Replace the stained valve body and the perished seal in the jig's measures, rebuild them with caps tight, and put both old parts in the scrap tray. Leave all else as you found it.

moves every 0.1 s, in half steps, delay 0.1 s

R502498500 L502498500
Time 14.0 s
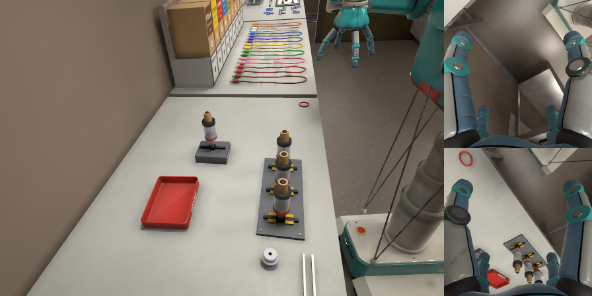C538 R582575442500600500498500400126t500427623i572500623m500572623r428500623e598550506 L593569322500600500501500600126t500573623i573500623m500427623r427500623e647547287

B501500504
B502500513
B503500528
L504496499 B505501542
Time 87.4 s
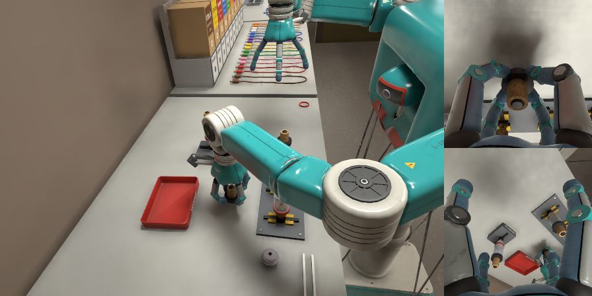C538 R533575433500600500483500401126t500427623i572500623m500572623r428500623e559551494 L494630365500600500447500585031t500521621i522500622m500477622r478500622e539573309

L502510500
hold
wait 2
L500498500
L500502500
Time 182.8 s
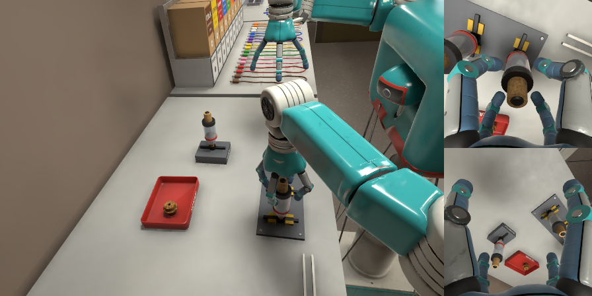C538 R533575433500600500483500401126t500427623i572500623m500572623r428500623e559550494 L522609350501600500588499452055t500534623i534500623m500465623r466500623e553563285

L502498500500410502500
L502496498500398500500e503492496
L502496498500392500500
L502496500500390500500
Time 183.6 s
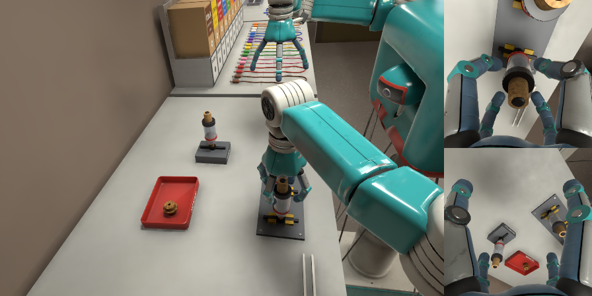C538 R533575433500600500483500401126t500427623i572500623m500572623r428500623e559550494 L522609350500600500551500586056t500534623i534500623m500465623r466500623e553562285

L502498498500390500500
L502498500502390500500e500492500
L502498500500392500500
L502496498500392500500
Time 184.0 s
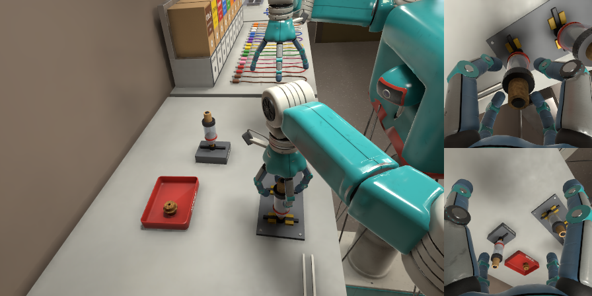C538 R533575433500600500483500401126t500427623i572500623m500572623r428500623e559551494 L522610350500600500473500596056t500534623i534500623m500465623r466500623e553561284

L500494498500392500500
L502498498500390500500
L502498500500390500500
L502496500500392500500
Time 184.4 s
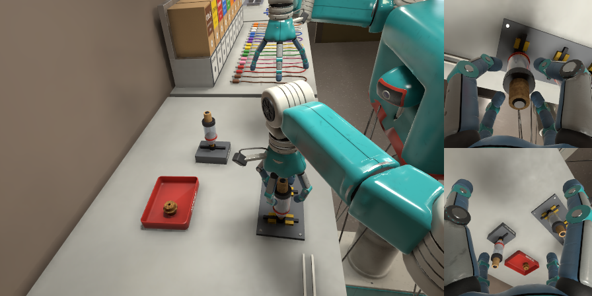C538 R533575433500600500483500401126t500427623i572500623m500572623r428500623e559551494 L522610350500600500412500547056t500534623i534500623m500465623r466500623e553561284

L502496500500392500500
L502496500498392500500
L502496500498392500500
L502496500500392500500
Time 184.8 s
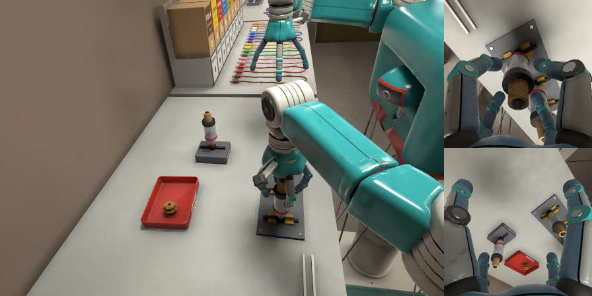C538 R533575433500600500483500401126t500427623i572500623m500572623r428500623e559551494 L522610350500600500405500469056t500534623i534500623m500465623r466500623e553561285

L502496498500390500500
L502496498500392500500
L502496500500402500500e500490500
L502496500500416500500
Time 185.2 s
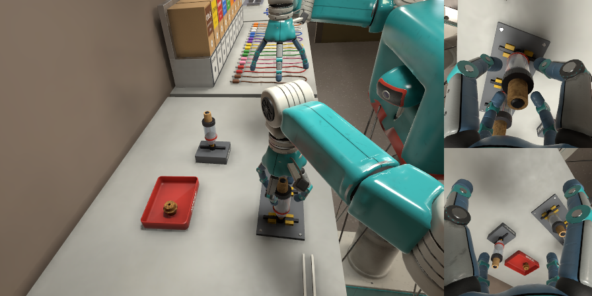C538 R533575433500600500483500401126t500427623i572500623m500572623r428500623e559551494 L522610350501600500454500411056t500534623i534500623m500465623r466500623e553560284

L502496500500430500500
L504498501500442500500
L502496500500456500500
L502496500500470500500
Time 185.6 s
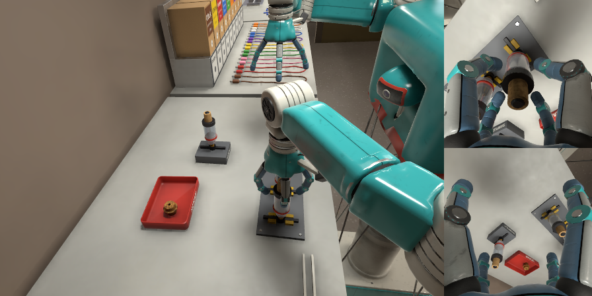C538 R533575433500600500483500401126t500427623i572500623m500572623r428500623e559551494 L522610350501600500497500400056t500534623i534500623m500465623r466500623e553559284

L502496500500484500500
L502496500
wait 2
Lt500492500i492500500m500508500r508500500
Lt500489500i489500500m500512500r512500500
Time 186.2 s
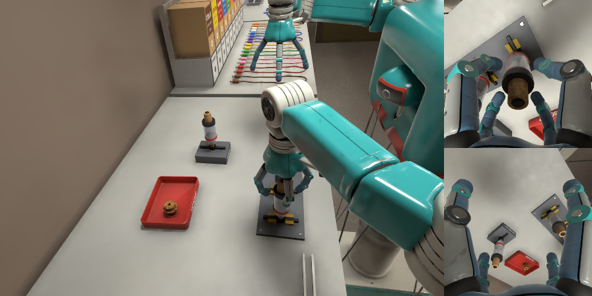C538 R533575433500600500483500401126t500427623i572500623m500572623r428500623e559551494 L522610350501600500504500400055t500534623i534500623m500466623r466500623e553559284

Lt500489500i489500500m500512500r512500500
Lt500498499i497500499m500503499r503500499
Lt500492497i488500495m500512495r512500495
Lt500485493i479500490m500522489r522500489
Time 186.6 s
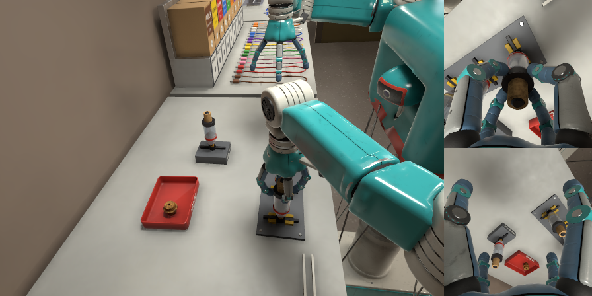C538 R533575433500600500483500401126t500427623i572500623m500572623r428500623e559551494 L522610350501600500504500400037t500525623i525500623m500475623r475500623e553559284

Lt500481491i474500487m500527486r527500486
Lt500485493i479500490m500522489r522500489
Lt500487494i481500491m500520491r520500491
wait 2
L500494500500510500500
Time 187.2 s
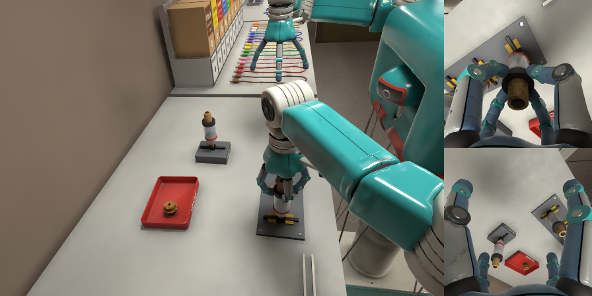C538 R533575433500600500483500401126t500427623i572500623m500572623r428500623e559551494 L522610350501600500504500400033t500523622i523500622m500477622r477500622e553559284

L500494500500522500500
L502494500500534502500
L502494500500546502500
L502496498500560500500
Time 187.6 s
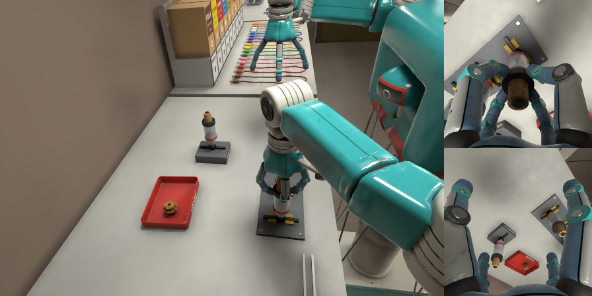C538 R533575433500600500483500401126t500427623i572500623m500572623r428500623e559551494 L522610350500600500484500401033t500523622i523500622m500477622r477500622e553559285

L502496498500572500500
L502498500500586500500
L500498500500596500500
L500496500500600500500
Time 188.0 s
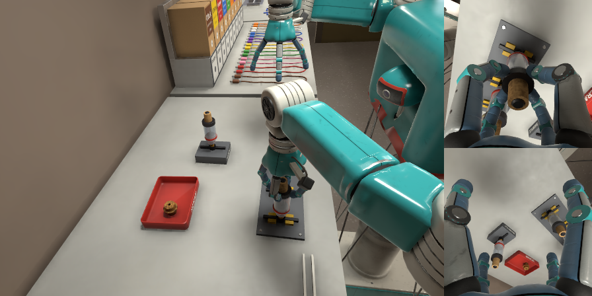C538 R533575433500600500483500401126t500427623i572500623m500572623r428500623e559551494 L522610350500600500433500426033t500523622i523500622m500477622r477500622e553560285

L502496500500602500500
L504496501500602500500
L504496499500602500500
L502496498500602500500
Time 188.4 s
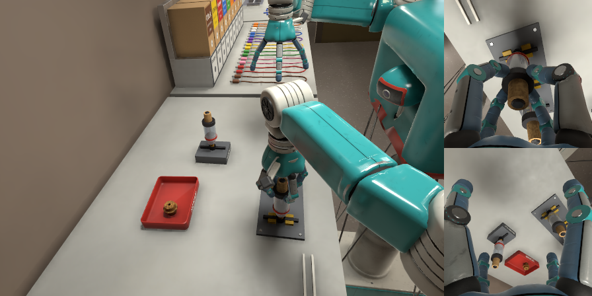C538 R533575433500600500483500401126t500427623i572500623m500572623r428500623e559551494 L522610350500600500400500491033t500523622i523500622m500477622r477500622e553561285

L500496498500602500500e503494496
L502494500500602500500
L502494500500600500500
L502496500500600500500t500486494
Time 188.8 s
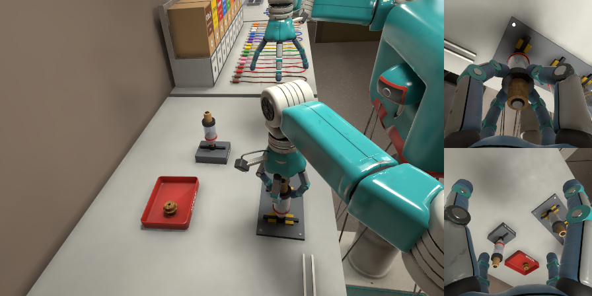C538 R533575433500600500483500401126t500427623i572500623m500572623r428500623e559550494 L522610350500600499421500562033t500523622i523500622m500477622r477500622e553561285

L502496500502602500500
L502496500502602500500
L502496498500602500500
L502496500500602502500
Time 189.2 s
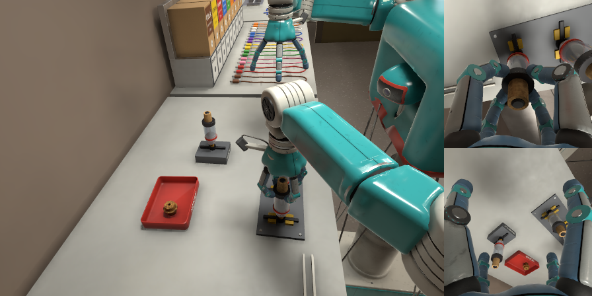C538 R533575433500600500483500401126t500427623i572500623m500572623r428500623e559550494 L522610350500600500485500599033t500523622i523500622m500477622r477500622e553561284

L502496500500602500500
L502496500500602500500
L502496498500602500500
L504494499500602500500
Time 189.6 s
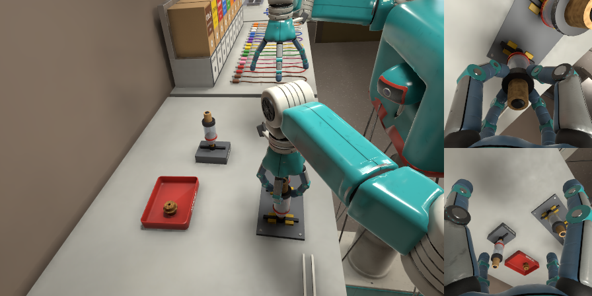C538 R533575433500600500483500401126t500427623i572500623m500572623r428500623e559550494 L522610350500600500557500582033t500523622i523500622m500477622r477500622e553562284

L502494498500600500500
L502496500500600500500
L502498500500602500500i481501491r521501490
L502498500500602500500i481501491r521501490
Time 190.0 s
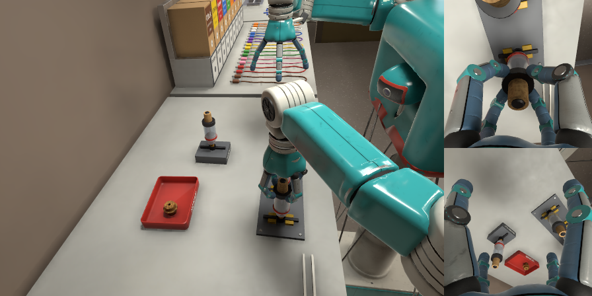C538 R533575433500600500483500401126t500427623i572500623m500572623r428500623e559550494 L522610350500600500598500522033t500523622i523500622m500477622r477500622e553563284

L500496500500600500500i481501491r520501490
L500496500500592500500i481501491r520501490
L500496500500580502500
L500496500500566502500
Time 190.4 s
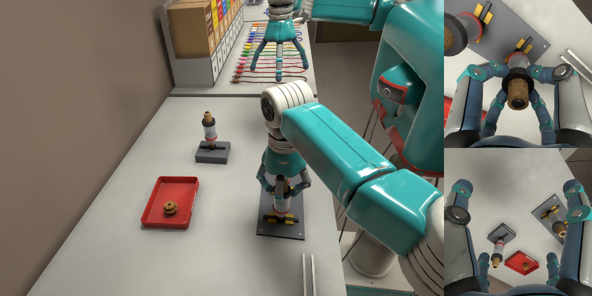C538 R533575433500600500483500401126t500427623i572500623m500572623r428500623e559550494 L522610350501600500588500453033t500523622i523500622m500477622r477500622e553563285

L502494500500554500500
L502494500500542500500
L502496500500530500500
L502496500
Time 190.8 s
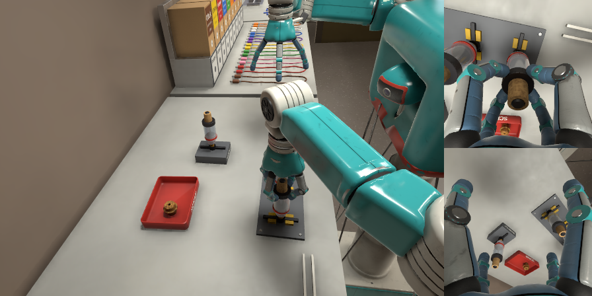C538 R533575433500600500483500401126t500427623i572500623m500572623r428500623e559550494 L522610350500600500565500424033t500523622i523500622m500477622r477500622e553563285

L502496500500504500500
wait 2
Lt500493497i490500496m500511496r511500496
Lt500499500i499500500m500501500r501500500
Lt500501500i501500500m500499500r499500500
Lt500503500i502500500m500498500r498500500
Lt500504500i503500500m500497500r497500500
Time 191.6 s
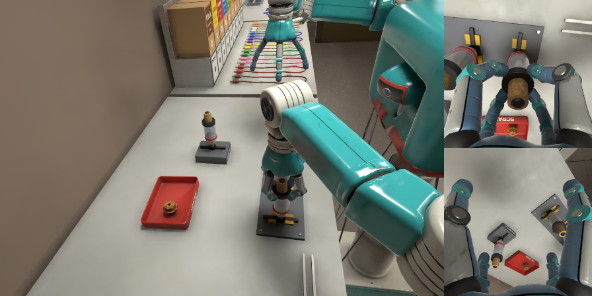C538 R533575433500600500483500401126t500427623i572500623m500572623r428500623e559550494 L522610350501600500562500422037t500525623i525500622m500475623r475500623e553563285

Lt500508500i508500500m500492500r492500500
Lt500507500r492500500
Lt500505500i506500500m500494500
hold
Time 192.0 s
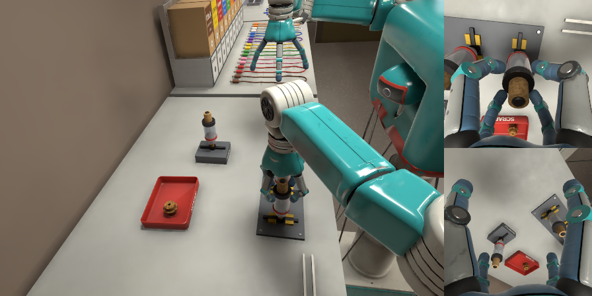C538 R533575433500600500483500401126t500427623i572500623m500572623r428500623e559550494 L522610350501600500562500422051t500533623i532500622m500468623r468500623e553563285

hold
Lt500501500r499500500
Li501500500
L502496498500494500500
L502496498500484500500
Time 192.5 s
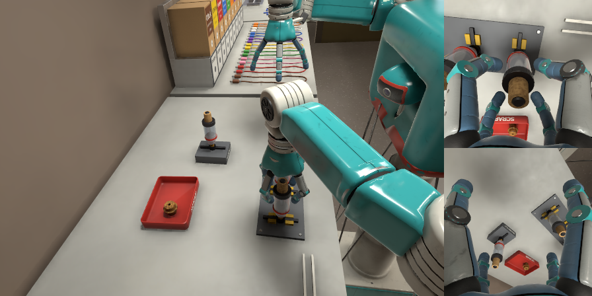C538 R533575433500600500483500401126t500427623i572500623m500572623r428500623e559550494 L522610350501600500564500423055t500534623i534500622m500466623r466500623e553563285

L502496500500470500500
L502496500500456500500
L502496500500442502500
L502496498500430502500
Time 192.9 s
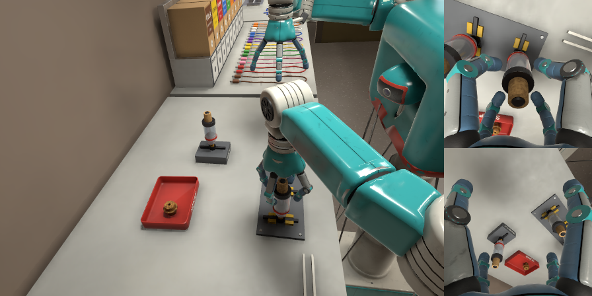C538 R533575433500600500483500401126t500427623i572500623m500572623r428500623e559550494 L522610350500600500584500446055t500534623i534500622m500466623r466500623e553563285

L502496498500416500500
L502494498500402500500
L502494500500394500500
L502496500500392500500
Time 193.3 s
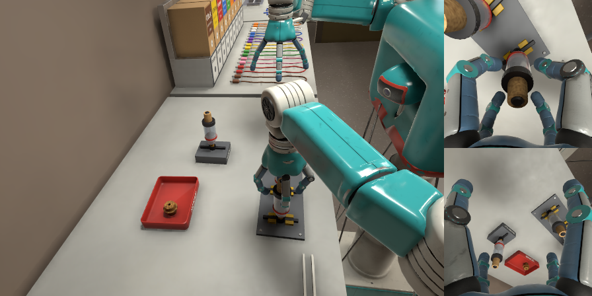C538 R533575433500600500483500401126t500427623i572500623m500572623r428500623e559550494 L522609350500600500599500513055t500534623i534500622m500466623r466500623e553563285

L502496500500392500500
L502496500500392500500
L502496500500392502500
L502496500500392502500
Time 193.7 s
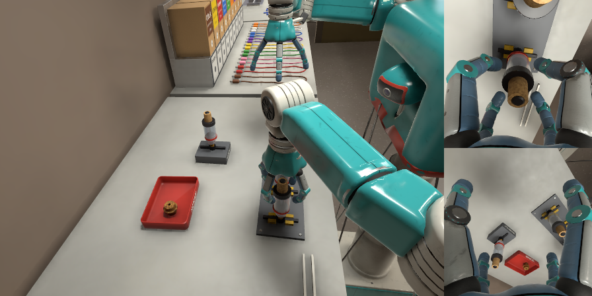C538 R533575433500600500483500401126t500427623i572500623m500572623r428500623e559550494 L522609350500600500560500580055t500535623i534500622m500466623r466500623e553563285

L502496498500390500500
L502496498500390500500e503492496
L502498498500392500500
L502496500500392502500
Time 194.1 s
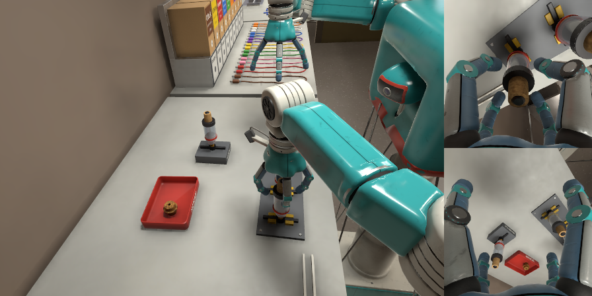C538 R533575433500600500483500401126t500427623i572500623m500572623r428500623e559550494 L522609350500600500483500599055t500535623i534500622m500466623r466500623e553562285

L502498500500392500500
L500496502500392500500
L502496500500390500500
L502496500500390500500
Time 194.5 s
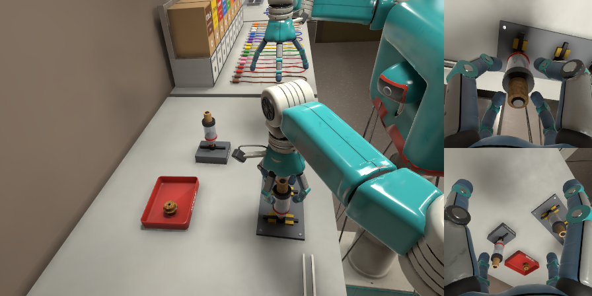C538 R533575433500600500483500401126t500427623i572500623m500572623r428500623e559550494 L522610350500600500417500556055t500535623i534500622m500466623r466500623e553563285

L502498500500392500500
L502496500500392500500
L502496498500392500500
L502496498500392500500e500492500
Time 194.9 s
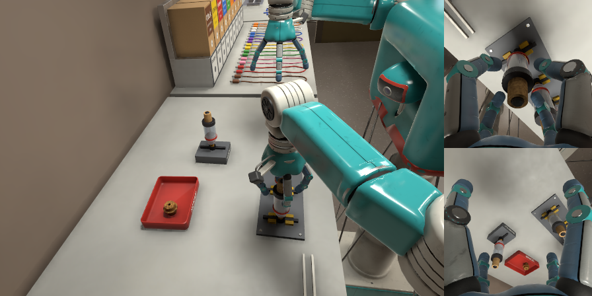C538 R533575433500600500483500401126t500427623i572500623m500572623r428500623e559550494 L522610350500600500402500479055t500535623i534500622m500466623r466500623e553563285

L502496500500392500500
L502496500500390500500
L502496500500396500500
L502496500500408500500
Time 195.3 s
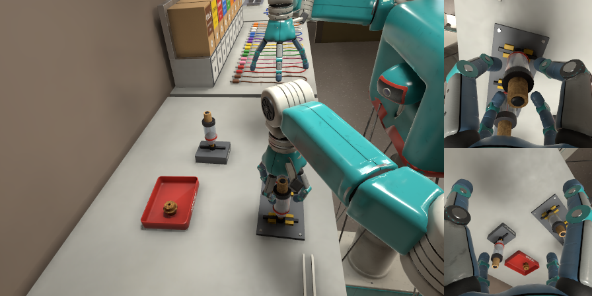C538 R533575433500600500483500401126t500427623i572500623m500572623r428500623e559550494 L522610350500600500447500415055t500535623i534500622m500466623r466500623e553562285

L502496500500422500500
L502496500500436500500
L502498500500450500500
L502498498500462500500
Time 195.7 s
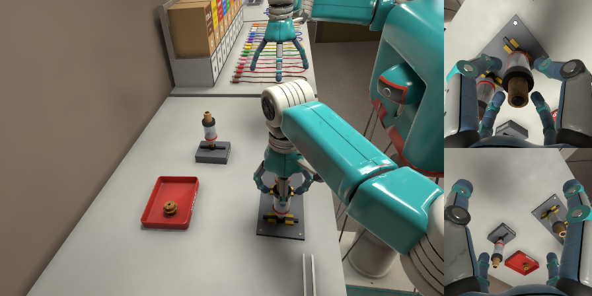C538 R533575433500600500483500401126t500427623i572500623m500572623r428500623e559550494 L522610350500600500493500400055t500535623i534500622m500466623r466500623e553562285

L502498498500476500500
hold
L502496500
hold
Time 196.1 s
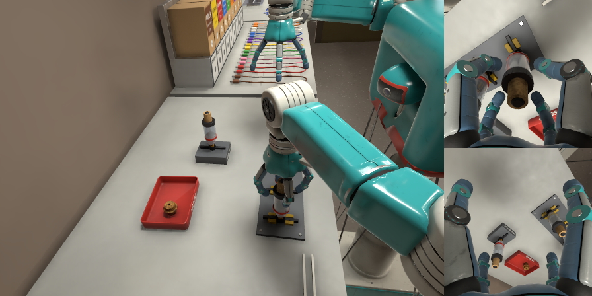C538 R533575433500600500483500401126t500427623i572500623m500572623r428500623e559550494 L522610350500600500504500400055t500535623i534500622m500466623r466500623e553562284

hold
Lt500493500i493500500m500508500r508500500
Lt500489500i489500500m500511500r511500500
Lt500489500i489500500m500512500r511500500
Lt500493500i492500500m500507500r508500500
Lt500495498i492500498m500509497r509500497
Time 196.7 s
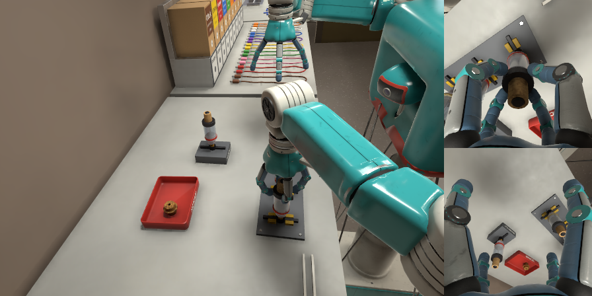C538 R533575433500600500483500401126t500427623i572500623m500572623r428500623e559550494 L522610350500600500504500400036t500524623i525500623m500475624r475500623e553562285

Lt500487494i481500491m500521490r520500490
Lt500479489i471500483m500531481r530500482
Lt500480489m500530482
Lm500529483
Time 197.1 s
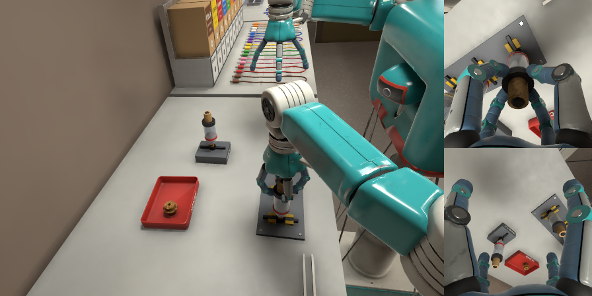C538 R533575433500600500483500401126t500427623i572500623m500572623r428500623e559550494 L522610350500600500504500400032t500523622i523500622m500477622r477500622e553562284

Lr528500484
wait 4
L502496500500510500500
L502496500500522500500
L502496500500536500500
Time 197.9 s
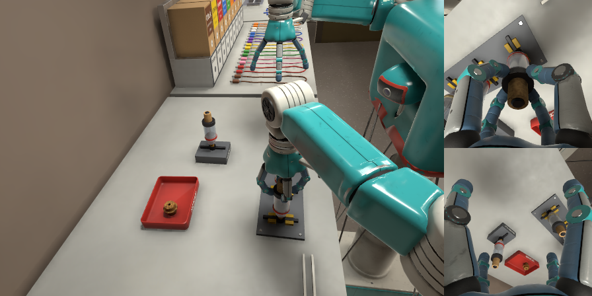C538 R533575433500600500483500401126t500427623i572500623m500572623r428500623e559550494 L522610350500600500496500400032t500523622i523500622m500477622r477500622e553562285

L502496500500548500500
L502496500500560500500
L502496500500572500500
L502496500500584500500
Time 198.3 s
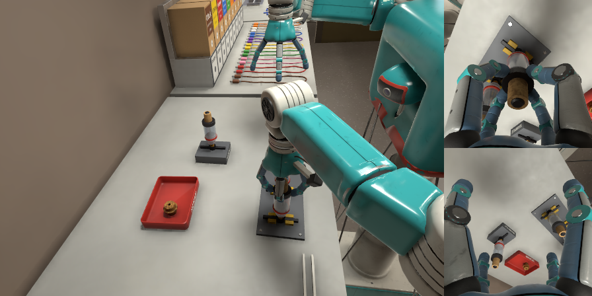C538 R533575433500600500483500401126t500427623i572500623m500572623r428500623e559550494 L522610350501600500454500411032t500523622i523500622m500477622r477500622e553563285

L502496500500594500500
L502496500500600500500
L502496498500602500500
L502496498500602502500
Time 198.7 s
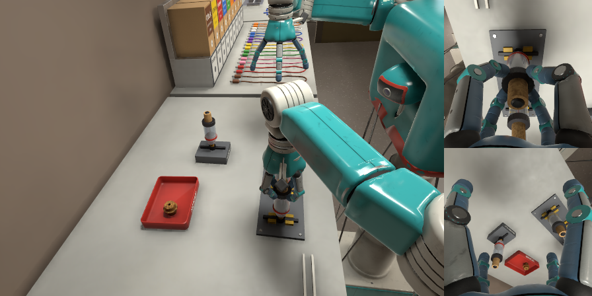C538 R533575433500600500483500401126t500427623i572500623m500572623r428500623e559550494 L522610350501600500407500464032t500523622i523500622m500477622r477500622e553563285

L504496499500602502500
L502496498500602500500e503494496
L502496498500602500500
L502496498500602500500
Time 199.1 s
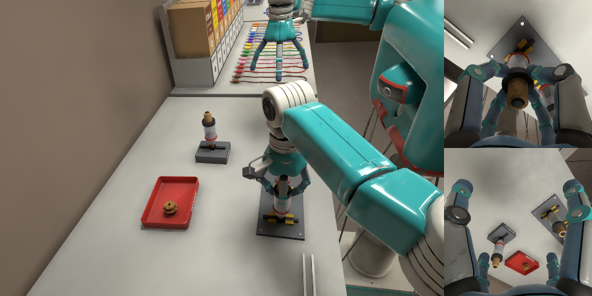C538 R533575433500600500483500401126t500427623i572500623m500572623r428500623e559550494 L522610350500600500407500537032t500523622i523500622m500477622r477500622e553562285

L502496500500602500500
L500496500500602500500
L500496498500602500500
L502496498500600500500
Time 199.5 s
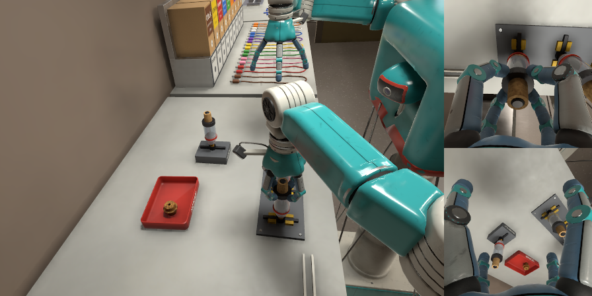C538 R533575433500600500483500401126t500427623i572500623m500572623r428500623e559550494 L522610350500600500458500591032t500523622i523500622m500477622r477500622e553563285

L502496498500600500500
L502494500500602500500
L502494500500602500500
L502496500500602500500
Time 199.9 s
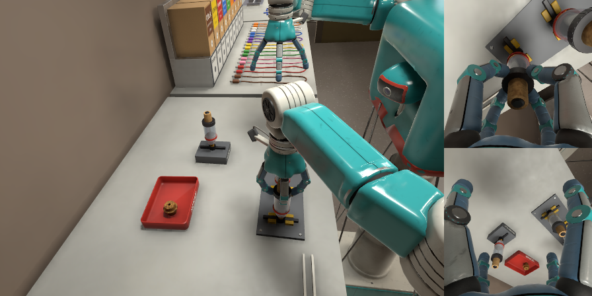C538 R533575433500600500483500401126t500427623i572500623m500572623r428500623e559550494 L522610350500600500531500595032t500523622i523500622m500477622r477500622e553563284

L502496498500602500500
L502496498500602500500
L502494498500602500500
L502494500500602500500
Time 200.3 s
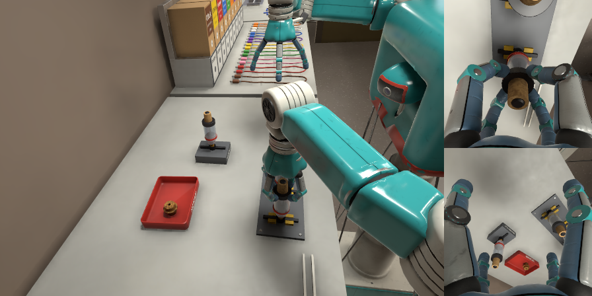C538 R533575433500600500483500401126t500427623i572500623m500572623r428500623e559550494 L522610350500600500588500548032t500523622i523500622m500477622r477500622e553563284

L502496500500602500500
L502496500500602500500
L500496500500600500500
L502496500500590500500
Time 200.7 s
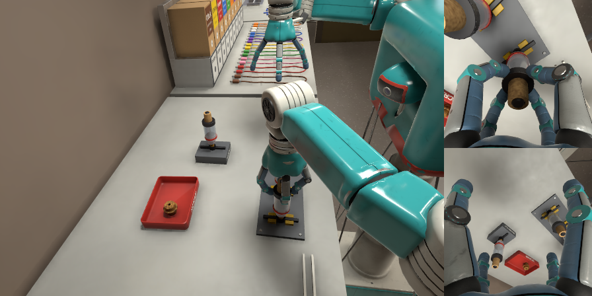C538 R533575433500600500483500401126t500427623i572500623m500572623r428500623e559550494 L522610350500600500597500475032t500523622i523500622m500477622r477500622e553564285

L502496500500580500500
L502496500500568500500
L502496500500554500500
L502496500500540500500
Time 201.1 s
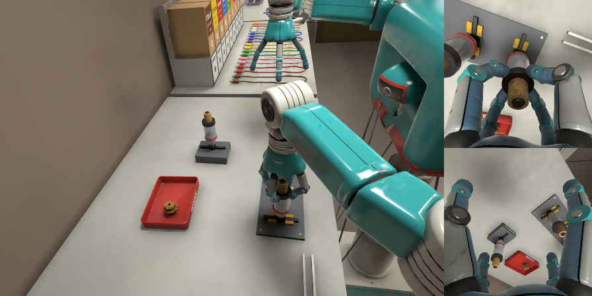C538 R533575433500600500483500401126t500427623i572500623m500572623r428500623e559550494 L522610350501600500572500431032t500523622i523500622m500477622r477500622e553564285

L502496500500528500500
L502496500500516500500
hold
hold
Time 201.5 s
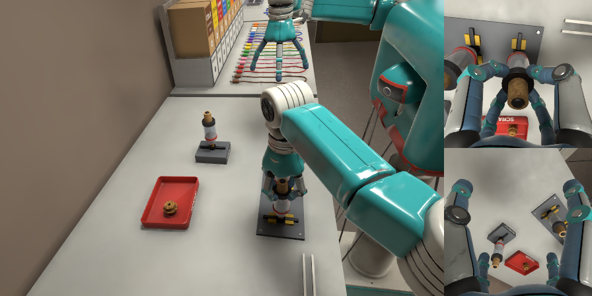C538 R533575433500600500483500401126t500427623i572500623m500572623r428500623e559550494 L522610350501600500562500422032t500523622i523500622m500477622r477500622e553564285

Lt500486493i479500489m500523488r522500489
Lt500495498i492500497m500508497r508500497
Lt500501500i501500500m500499500r499500500
Lt500502500i502500500m500498500r498500500
Lt500503500i503500500m500497500r497500500
Lt500503500i503500500m500497500r497500500
